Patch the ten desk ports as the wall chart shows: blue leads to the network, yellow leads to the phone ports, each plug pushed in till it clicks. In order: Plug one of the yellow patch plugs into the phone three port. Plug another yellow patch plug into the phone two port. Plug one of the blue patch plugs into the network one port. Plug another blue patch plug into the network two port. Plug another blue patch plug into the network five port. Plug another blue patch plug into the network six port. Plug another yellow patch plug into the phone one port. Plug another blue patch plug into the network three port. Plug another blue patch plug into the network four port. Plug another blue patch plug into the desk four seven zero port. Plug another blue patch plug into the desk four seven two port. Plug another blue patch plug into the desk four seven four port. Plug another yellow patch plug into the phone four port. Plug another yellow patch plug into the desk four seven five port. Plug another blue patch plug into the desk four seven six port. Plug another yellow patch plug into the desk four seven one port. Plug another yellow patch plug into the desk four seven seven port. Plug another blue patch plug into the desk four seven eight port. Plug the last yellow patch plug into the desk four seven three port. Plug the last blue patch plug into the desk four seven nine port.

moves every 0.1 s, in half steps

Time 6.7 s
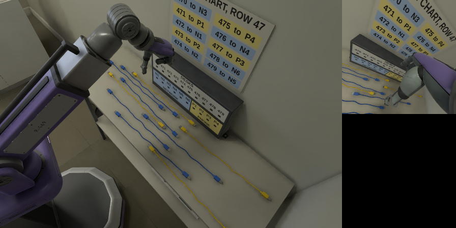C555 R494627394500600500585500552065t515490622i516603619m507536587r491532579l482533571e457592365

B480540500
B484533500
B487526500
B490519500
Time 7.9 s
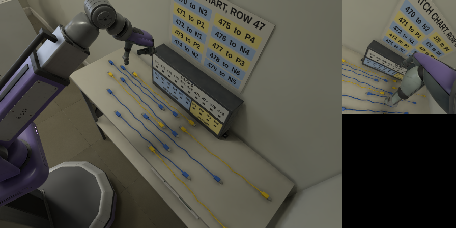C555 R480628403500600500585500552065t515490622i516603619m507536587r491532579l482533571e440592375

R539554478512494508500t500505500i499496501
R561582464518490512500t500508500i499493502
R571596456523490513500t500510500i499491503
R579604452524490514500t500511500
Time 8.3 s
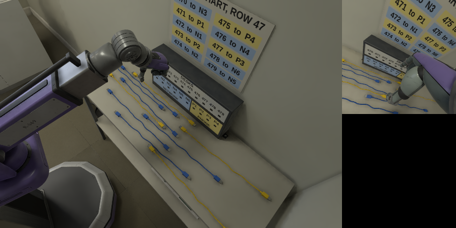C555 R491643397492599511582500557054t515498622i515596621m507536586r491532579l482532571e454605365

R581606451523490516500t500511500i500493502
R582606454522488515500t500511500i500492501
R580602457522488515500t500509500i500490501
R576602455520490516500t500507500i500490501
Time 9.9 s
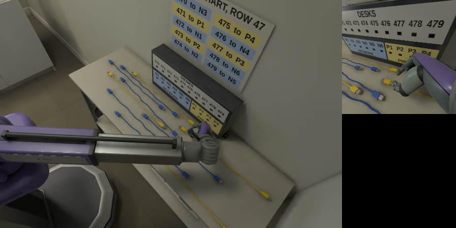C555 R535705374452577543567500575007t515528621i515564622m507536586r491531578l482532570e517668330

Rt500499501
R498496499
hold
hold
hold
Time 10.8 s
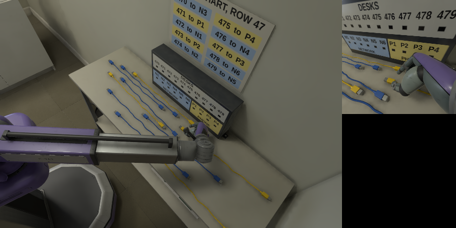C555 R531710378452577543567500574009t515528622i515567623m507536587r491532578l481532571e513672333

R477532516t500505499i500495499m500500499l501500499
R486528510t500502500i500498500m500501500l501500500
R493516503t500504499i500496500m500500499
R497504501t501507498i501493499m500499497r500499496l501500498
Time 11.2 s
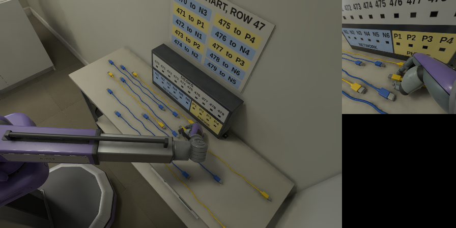C555 R527716380453576544568500574004t515531622i515564622m507536587r491532578l482532570e510677335

Rt501513496i502487497m500498496l502499496
Rt500498501i500499500m500500501r500500501l500501501
Rt500504499i501493499m500500501r500500501l500501501
Rt501513495i502486496m500499498r500499497l501500499
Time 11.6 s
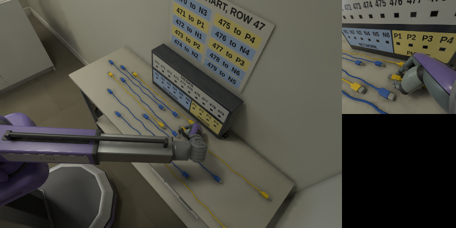C555 R527716380453577544568500574000t515533622i516560622m507535585r491531577l482532569e510677335

Rt502520492i503480494m500498496l502499496
Rm500498496r500499496
Rt503521492i504480493m500498496r500499496l502500496
Rt503522491m500499496r500499496l501500496
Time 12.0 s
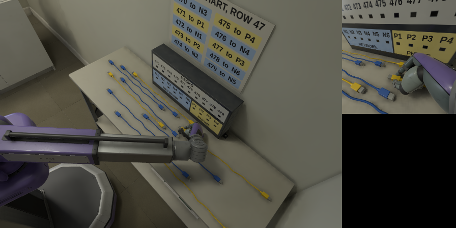C555 R527716380453577544568500574000t515534621i519558622m507533581r492530573l483531565e510677335

Ri501481493m500499496r500499496l501499496
Rt506520492i494481492m500499496r500499496l500499496
Rt509518492i494479491m500499496r500499496
Rt510518492i502478492m500499496r500499496l501500498
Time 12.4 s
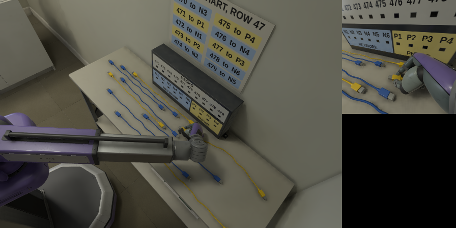C555 R527716380453577544568500574000t513536621i516560622m507532576r492529569l483530560e510677335

Ri504479493m500500497r500500496l501501498
R499494497500502500500t503521491m500500497
R504474493500512500500
R511454488500524500500t503521491i497480492m500501498r500500497
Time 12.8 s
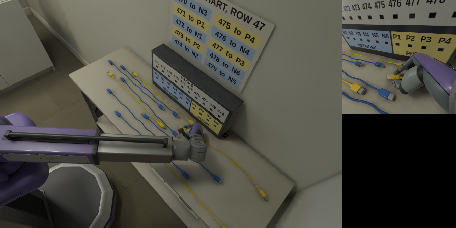C555 R528716380453577544569500573000t516534622i524557622m507532572r492528566l484531557e509676334

R512456486500538500500
R511472488500548500500t508521491m500501498
R510482490500552500500i502481493
R508484491501552498500
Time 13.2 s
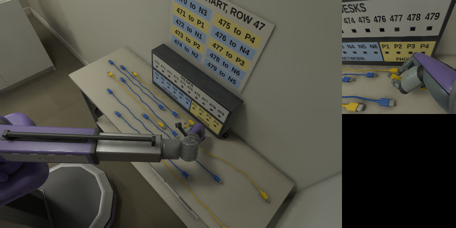C555 R531708378470576557589500546000t519534622i516558621m507533570r492528565l483531557e498670333

R507482493501554498500t502522491i503482494
R506480495498554499500
R508482496498554499500
R507484497500554500500t499521490i503481493
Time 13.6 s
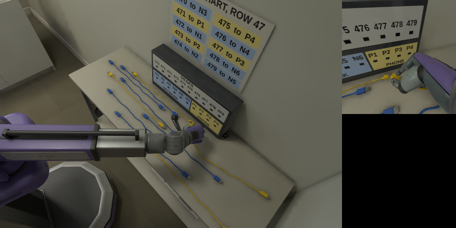C555 R534704377494577564600500510000t520535622i516558622m507533570r492528564l483531557e485667337

R508482496500554500500
R507480497498554499500
R508480498498554499500
R508482498498554499500t500519492i504479493
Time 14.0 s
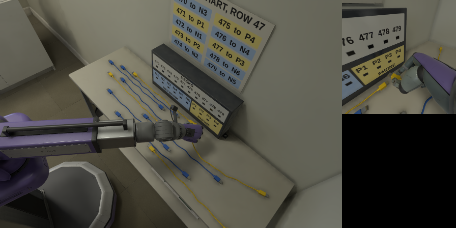C555 R537701376518577562596501472000t519536621i516560622m507533570r492528564l483531557e476663346

R510482500498554499500
R512482501498552499500
R514484505500550500500i500477492
R518490510501546498500
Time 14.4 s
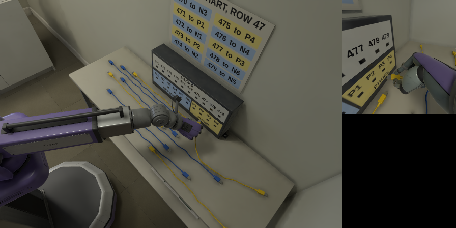C555 R540697375539577551579501439000t514536621i520559622m507533570r492528564l483531557e473661358

R522502517499532497500t506520491i500479492
R524512521498516499500i503483494
R517512514
Rt505523490i503482494
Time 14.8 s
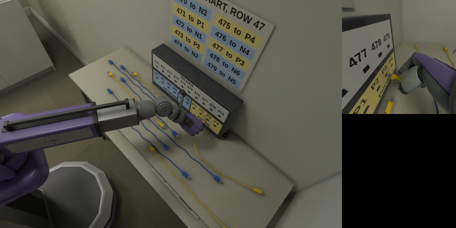C555 R545699379546577545569500428000t517534622i516559622m507533570r492528564l483531557e476662367

hold
hold
Rt502521491
hold
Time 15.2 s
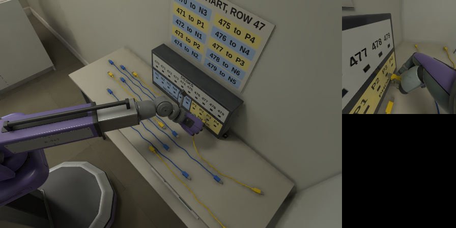C555 R545699379546577544569500428000t518534622i516558622m507533570r492528564l483531557e476662367

R500498500
R503498499496498502500
R507498500492494504500
R509500501494494505500
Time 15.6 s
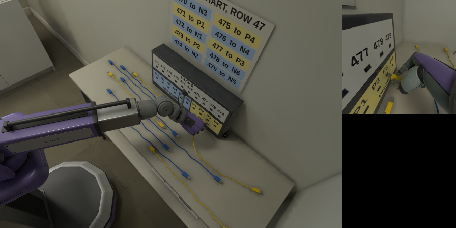C555 R546699379544579543571499429000t517534622i516558622m507533570r492528564l483531557e478662367

R509500504498496503500
R507498507
R506498509
R504498508
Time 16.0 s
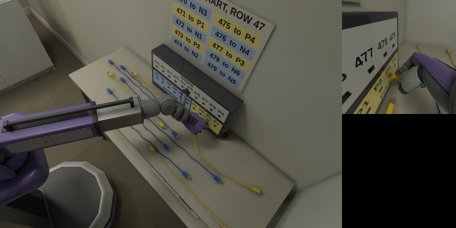C555 R548699380542580543572499430000t517534622i516558622m507533570r492528564l483531557e480661368

hold
hold
Rt501522490
Rt502525488i504479492
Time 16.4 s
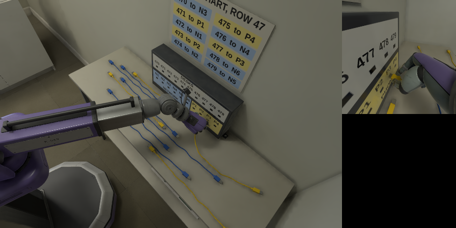C555 R548699380542580543572499430000t517534621i516558622m507533570r492528564l483531557e481661368

R502500508t503532483i506470487r499501498l500500501
R504502515t503533482i506469486
R507502519i507468485
R510502521
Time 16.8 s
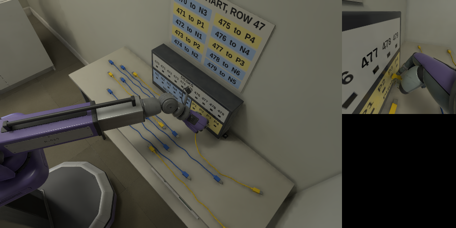C555 R549699382543580543571499430000t516537621i516560622m507533570r492529564l483531557e481661370

R513502523500498500500t504530483
R516502523t505529484i507466484
R511502520
Rt506527485i507464483
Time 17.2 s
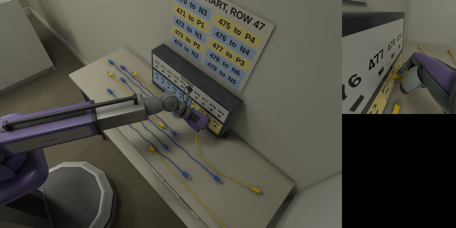C555 R550699383542580542571499430000t512539620i516562622m507533570r492529564l483531557e483661372

hold
hold
R502504504t507525487i507465485
R498502496t505518492i505474491r500500499
R498502496t501507498i501491498l501500500
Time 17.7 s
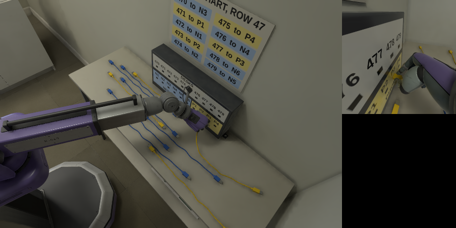C555 R550699383542580543572499431000t514538620i516562622m507533570r492529564l483531557e483661371

Rt499500500i500501500r499500500l500500499
R500500500r499500500l499500500
Rt499500499i500501500r500500499l500500501
Rt499499499r501500500
Rt499498499i500502500l501500500
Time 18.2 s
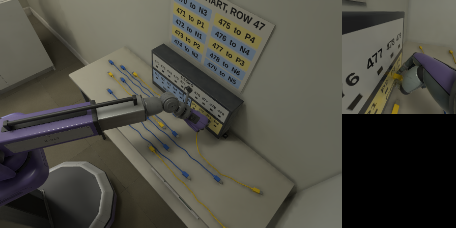C555 R550699383542580543572499431000t513537620i515565622m507533570r492529564l482531556e483661370

Rt500491500i499506500m500500504r500500503l500500502
Rt501489502m500501505r499501506l500500508
Rt502493502i499503501m500502511l500499508
R498494496t502499502i500502501m499503514r499502510l500502512
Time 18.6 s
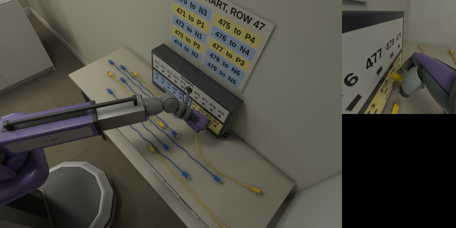C555 R550700383542580543572499431010t513527621i515570623m507533576r492530570l482530562e483661370

R486472485i501497500r500502508
R469452479500496500500t502505500i501495500r500501505
R445452496500486500500t501500500i500497500
R426468527502474501500
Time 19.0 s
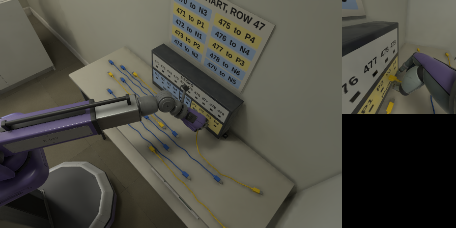C555 R544692381540580545575499434007t515530622i516567623m506536587r491531578l482532570e477655367

R412492561503466499500
R407510584503460499500
R406520596503458499500
R405524597503458502500
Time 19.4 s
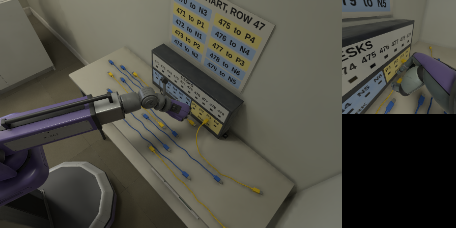C555 R524693397527579555590499456009t515528622i515567623m506536587r491531578l482532570e461656370

R409524598503458502500
R412522597503458502500
R413520600504458501500
R412522602504458501500
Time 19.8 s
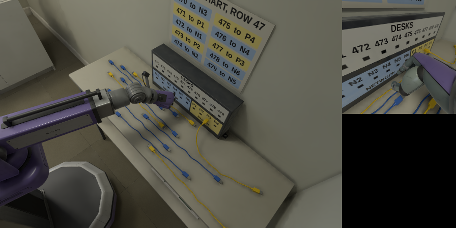C555 R507697415512579561598500480009t515528622i515567623m506536587r491531578l482532570e450660377

R410522601504458501500
R407522599502456501500
R404524595502456501500
R404524595504458501500
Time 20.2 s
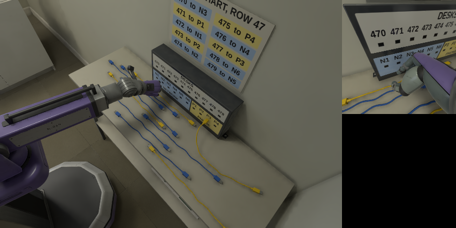C555 R485703438491578562599500513009t515528622i515567623m506536587r491531578l482532570e441665386

R407524594504458501500
R414524591502460501500
R437516578502468501500
R464508560502478501500
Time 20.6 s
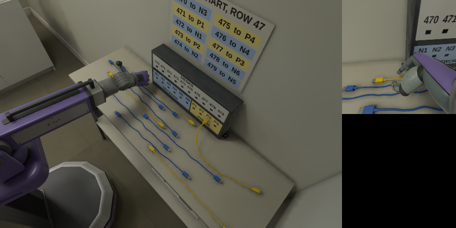C555 R467707457476577559592500539009t515528622i515567623m506536587r491531578l482532570e436669397

R485504533502488501500
hold
hold
hold
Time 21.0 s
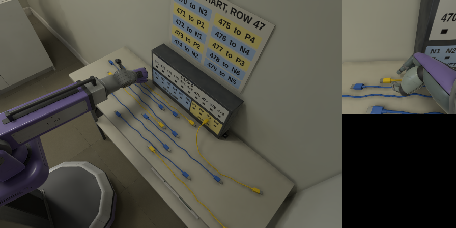C555 R465708461472577558590500544009t515528622i515567623m506536587r491531578l482532570e436669400

hold
hold
hold
R501500498
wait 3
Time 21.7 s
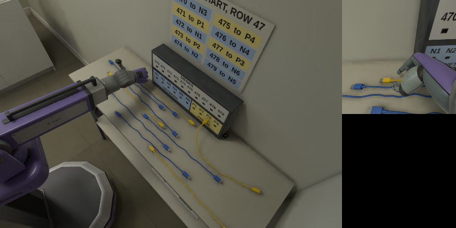C555 R465708461472577558590500544009t515528622i515567623m506536587r491531578l482532570e437670400

R494506513500494500500
R485516529500488500500
R484524535500488500500
R485526529501492498500t500502500i500498500
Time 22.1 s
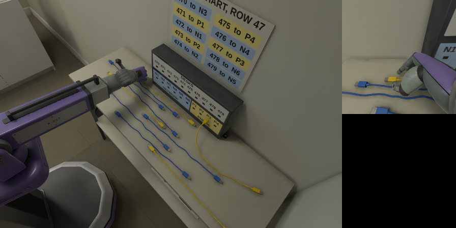C555 R462713467468577556587500550009t515528622i515567623m506536587r491531578l482532570e437672404

R489524519503496499500t500504499i500495499m500500499r500500499
R492522509502498501500t500508498i501491499m501499497r500499496l501499498
R496512502t500501500i500499500m500501500r500500499l500500501
Rt500503499i500497500m500500499r500500499l501500500
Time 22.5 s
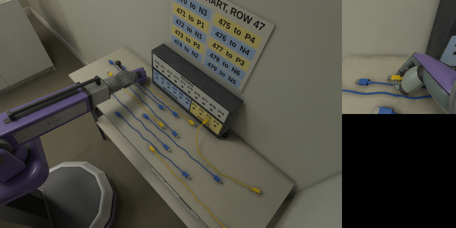C555 R461716469467576556586499551002t515532621i516562622m506536585r492531577l482532570e437677407

Rt501509498i501492498m500499496r500499496l501500497
Rt501514495i502485496
Rt502519493i503481494m500498496l502499496
Ri503481494m500499496r500499496l502500496
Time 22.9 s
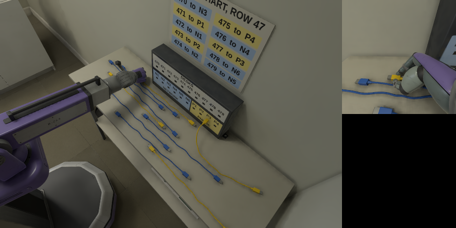C555 R461716469467576556586500551000t515535621i516560622m506534581r492530574l483531565e437677407

Rt502519493m500499496r500499496l501500496
Ri503481493m501499496r500499496l501499496
Rt502520492i503482494m501499496r500499496l500499496
Rm500499496r500499496l500500496
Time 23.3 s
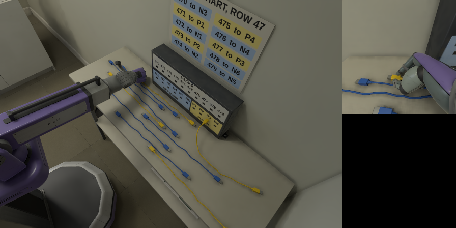C555 R461716469467576556586500551000t515535621i516559622m507533576r492529569l483530560e437677407

R503486492m500499496r500499496
R507462478i503480493m500499496r500500496
R516454455
R524470429m500500497r500500497l501500499
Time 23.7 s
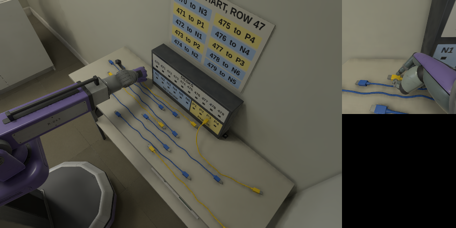C555 R463710463468576556586499551000t515535621i516559622m507532571r492528566l483531557e438672403

R538488415
R554496416
R567498422
R572498426
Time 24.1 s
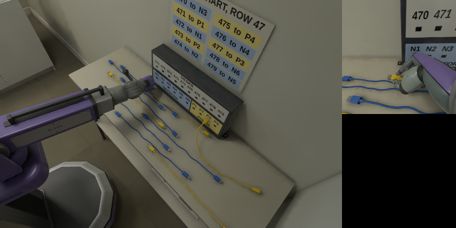C555 R473709448467576556586499551000t515535621i516559622m507532570r492528565l483531556e446671389

R574498422
R574498420
R570498422
R570500422
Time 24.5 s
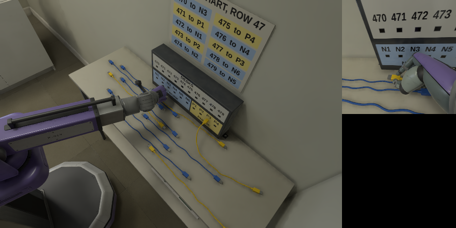C555 R490709430467576556586499551000t515535621i516559622m507532570r492528565l483531556e460671376

R570498425
R572498423
R570498425
R571500427
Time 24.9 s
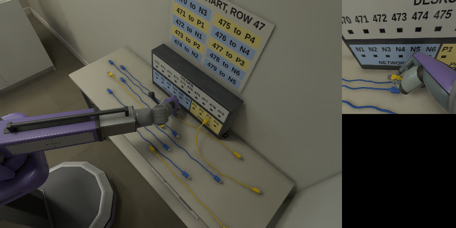C555 R506709414467576556586500551000t515535621i516559622m507532570r492528565l483531556e474671364

R569498426498506499500
R567492427498518499500
R556486432500532500500
R540480445500544500500
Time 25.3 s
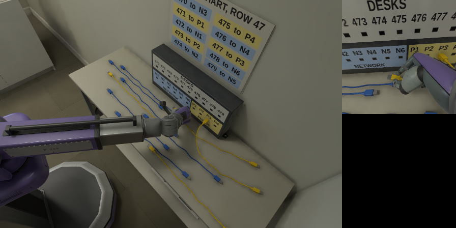C555 R518708401474576559591500541000t515535621i516559622m507532570r492528565l483531556e482670353

R526476457498550499500
R517474468498552499500
R514476473500554500500
R512478475500554500500
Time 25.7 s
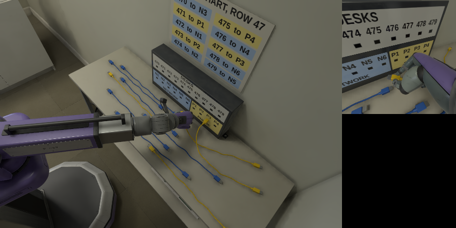C555 R524704394496576564600500505000t515535621i516559622m507532570r492528565l483531556e474666352

R511476476498554499500
R513474477499552497500
R513476477499552497500
R515478478498552499500
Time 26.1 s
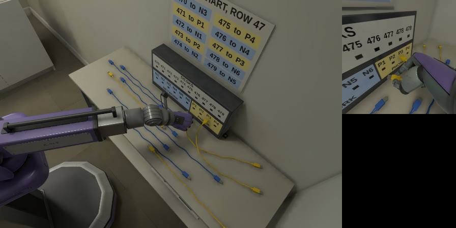C555 R529699388523577560593500464000t515535621i516559622m507532570r492528565l483531556e466662357

R516478480498554499500
R517476478501554498500
R521480483501550498500
R524494492498546499500
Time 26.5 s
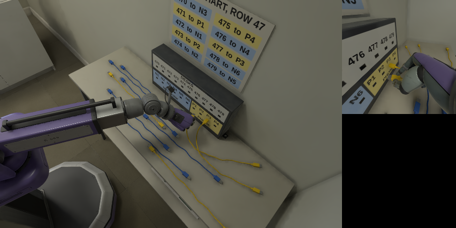C555 R534695383543577548574500433000t515535621i516559622m507532570r492528565l483531556e465659366

R525508505498534499500
R522520515
R514520515
R507510507
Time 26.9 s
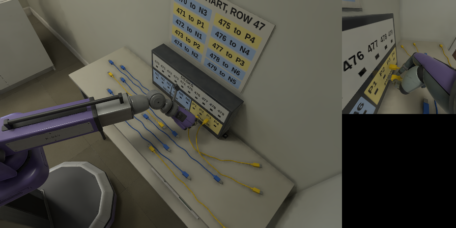C555 R538699385548577543567500425000t515535621i516559622m507532570r492528565l483531556e470662373

Rt503520492i503482494r500501498
hold
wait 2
R502498504496506502500
R506500509495508504500
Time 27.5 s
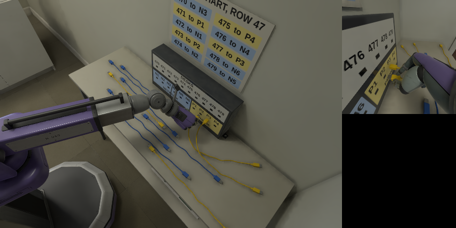C555 R538699385548577541566499425000t515535621i516559622m507532570r493529564l483531556e470662374

R509500511496508502500
R508498510499504502500
R506498509499502502500
R507500507
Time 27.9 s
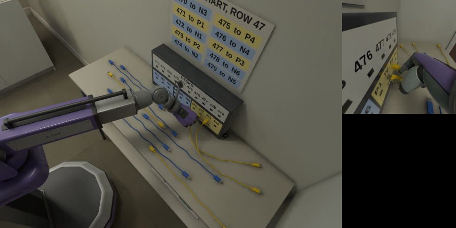C555 R540699387548579538563499422000t515535621i516559622m507532570r493529564l483531556e473662378

hold
R502500501
hold
hold
R501500506t506528486i505472489l500500501
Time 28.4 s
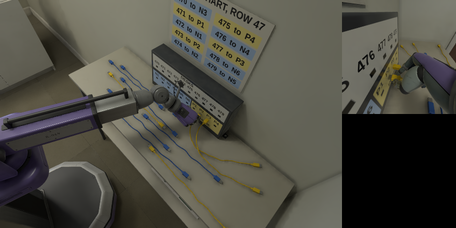C555 R541699388548579538563499422000t514536621i516560622m507532570r493529564l483531556e474662379

R501502513t506530483i506469486r499500499
R503502517t507533483i507467485
R503502517t505532483
R508500517
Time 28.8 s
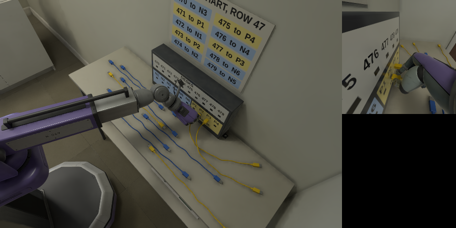C555 R541699389549579537562499422000t516537621i516560622m507532570r492529564l483531556e474662381

R513502521
R516502523
R515504520
Rt506529484i507465484
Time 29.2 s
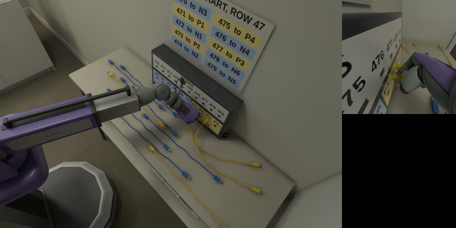C555 R542699391549579537562499422000t512539620i516561622m507532570r492529564l483531556e476662382

hold
hold
R504504505t508527487i507466485
R498502496t506519492i505474491
R498502496t501507498i501491498
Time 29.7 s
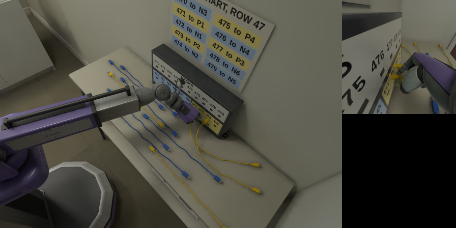C555 R542699391549579537562499422000t513539620i516562622m507532570r492529564l483531556e475662382

Rt499500499i500501500r500500499l501500500
Rr501500500l501500500
Rt499500499i500501500r499500500l500500501
Rt499500500r499500500l500500501
